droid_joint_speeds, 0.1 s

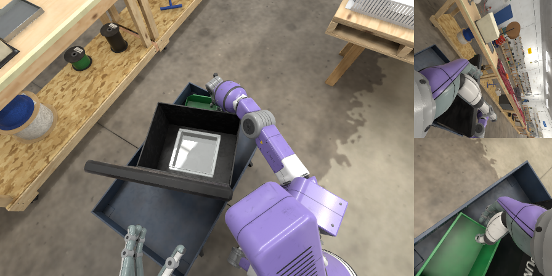R joints -51 145 22 30 -32 73 -40, 606 -494 778, 47 17 -87, -82 -28 -50, 32, tips 15 23 124, 23 70 126, 6 70 125, -10 40 66. L joints 137 46 -26 123 -91 90 -26, 384 75 1357, 28 -96 1, -87 -25 44, 96, tips 15 12 123, 21 -106 124, 4 -106 125, -13 -107 122. Torso joints 323. Camera 303 -18 1762, 24 -29 -93, -85 -52 -6

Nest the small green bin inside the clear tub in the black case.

[-0.09, 0.02, 0.02, -0.08, 0.03, 0.00, -0.02, 0.67, 0.000, 0.000, 0.000, 0.000, 0.000, 0.000, 0.000, 0.000, 0.000, 0.000, 0.000, 0.000, 0.00, 0.00, 0.00, 0.00, 0.00, 0.00, 0.00, 0.00, 0.000, 0.000, 0.000, 0.000, 0.000, 0.000, 0.000, 0.000, 0.000, 0.000, 0.000, 0.000, 0.000]
